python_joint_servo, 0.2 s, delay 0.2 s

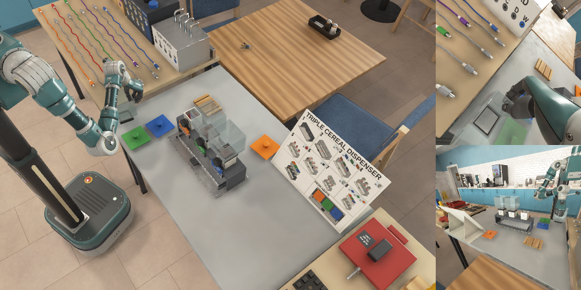R joints 4 27 -20 122 16 -98 45, 405 -156 128, -29 11 -95, 92 -25 -30, 0, tips 16 41 125, 21 56 126, 4 54 125, -12 50 122, -28 52 110. Torso joints 791. Base. Camera -283 -1125 1320, 48 33 -82, 57 -82 0
arm.servo_j([0.066, 0.478, -0.343, 2.122, 0.276, -1.716, 0.784])
arm.gripper.move(0.000)
arm.move_thumb(0.016, 0.041, 0.125)
arm.move_index(0.021, 0.056, 0.126)
arm.move_middle(0.004, 0.054, 0.125)
arm.move_ring(-0.012, 0.050, 0.122)
arm.move_little(-0.028, 0.052, 0.110)
torso.move(0.791)
base.move(0.000, 0.000, 0.000)

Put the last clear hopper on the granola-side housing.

arm.servo_j([0.093, 0.480, -0.330, 2.155, 0.299, -1.776, 0.784])
arm.move_thumb(0.016, 0.054, 0.121)
arm.move_index(0.020, 0.048, 0.123)
arm.move_middle(0.005, 0.052, 0.124)
arm.move_ring(-0.013, 0.048, 0.121)
